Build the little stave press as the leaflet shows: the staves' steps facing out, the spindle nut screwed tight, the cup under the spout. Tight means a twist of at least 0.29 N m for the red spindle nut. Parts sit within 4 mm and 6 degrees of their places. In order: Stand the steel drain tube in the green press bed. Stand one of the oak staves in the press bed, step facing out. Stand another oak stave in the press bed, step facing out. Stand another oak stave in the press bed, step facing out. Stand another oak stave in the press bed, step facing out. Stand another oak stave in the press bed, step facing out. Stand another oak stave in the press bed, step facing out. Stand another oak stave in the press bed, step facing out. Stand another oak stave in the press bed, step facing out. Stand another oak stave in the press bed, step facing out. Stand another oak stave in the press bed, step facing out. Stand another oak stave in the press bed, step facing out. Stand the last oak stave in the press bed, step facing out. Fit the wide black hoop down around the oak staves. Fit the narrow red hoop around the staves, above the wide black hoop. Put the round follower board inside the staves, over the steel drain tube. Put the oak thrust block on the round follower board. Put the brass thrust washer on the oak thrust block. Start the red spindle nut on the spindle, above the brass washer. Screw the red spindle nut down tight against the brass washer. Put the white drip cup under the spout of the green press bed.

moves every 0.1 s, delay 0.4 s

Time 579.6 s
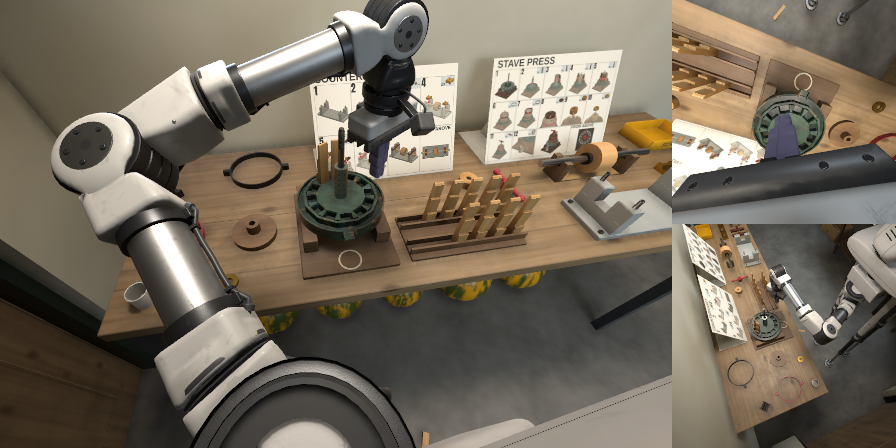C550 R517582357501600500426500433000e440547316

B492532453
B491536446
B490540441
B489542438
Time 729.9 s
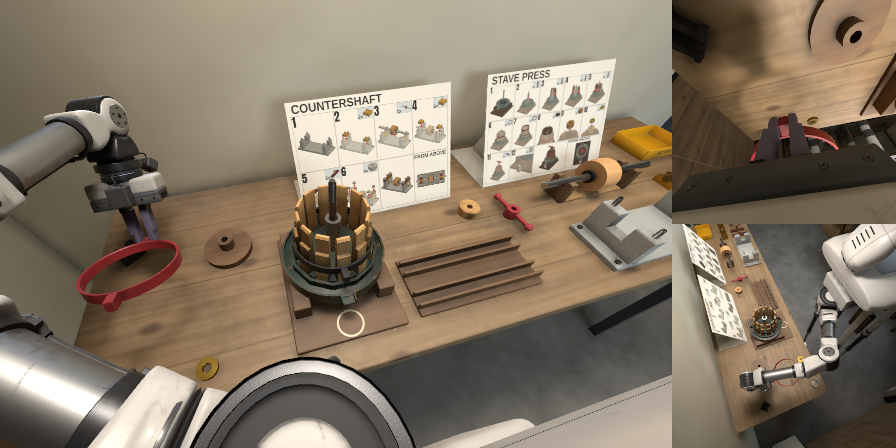C550 R407609335513587453596500527014e413545276

R546464512e522473515
R548468513e522477516
R551473514
R553478515
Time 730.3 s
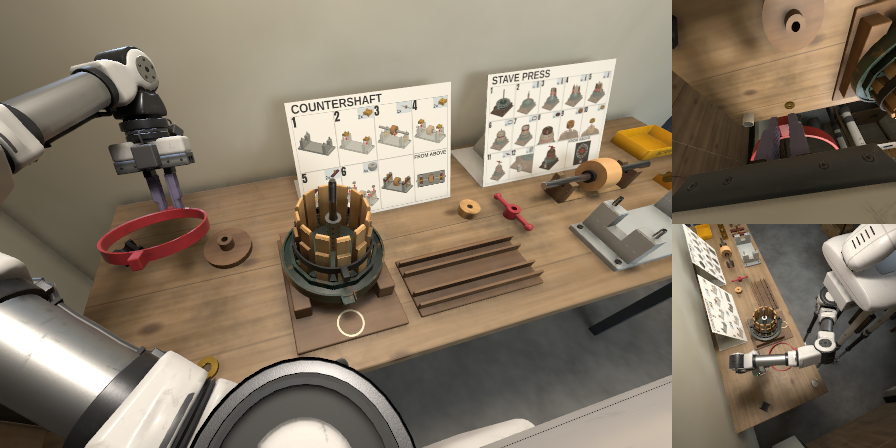C550 R427590340514584448596501526013e419536281

R555485515500500500500e514499522
R556490515e511508525
R556494515e511513528
R556496516501500499500e512517531
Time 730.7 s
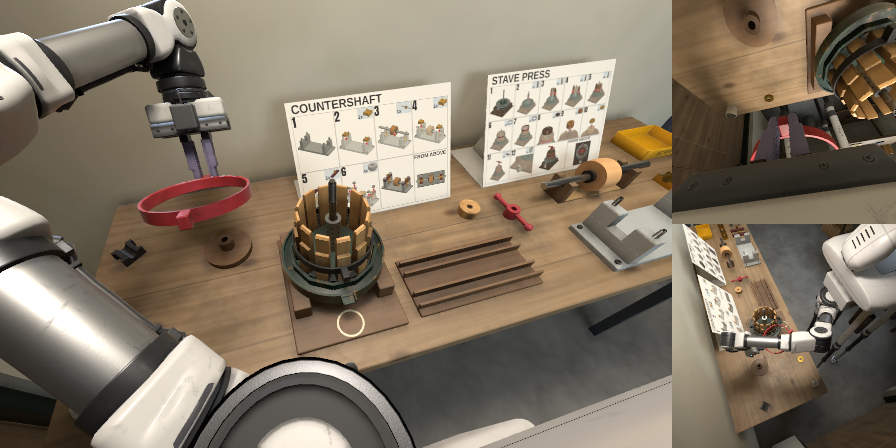C550 R444578345514584447596500526013e428526287

R556500516503500500500e516512529
R552507516506500501500e517507524
R536519513512500503500e505509512
R518528510518500504500e489515499
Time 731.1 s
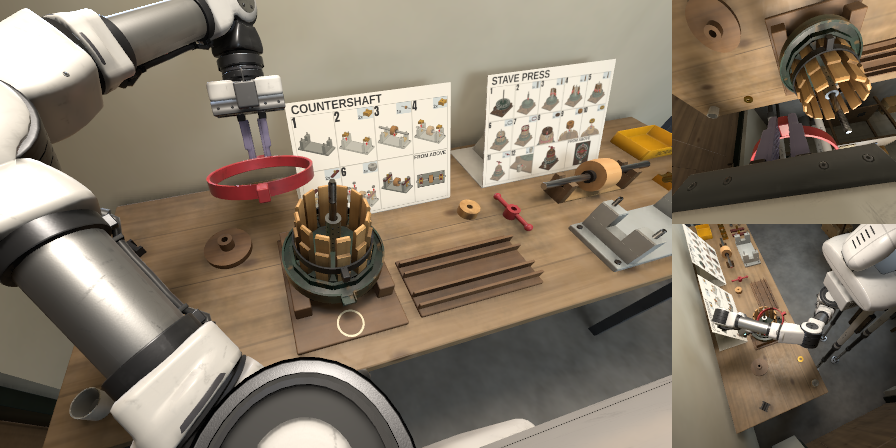C550 R470572352513584448596501526013e433528298

R504524506520500505500e481514490
R500513504519501504500e482512489
R500504502515501503500e486508490
R499502501510500502500e492502492
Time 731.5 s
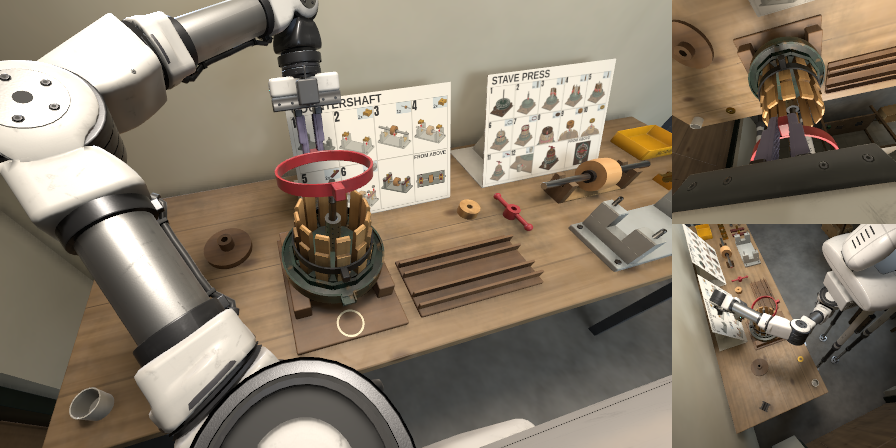C550 R489574358512588454596501526013e438532307

hold
hold
hold
R500500499496500500500
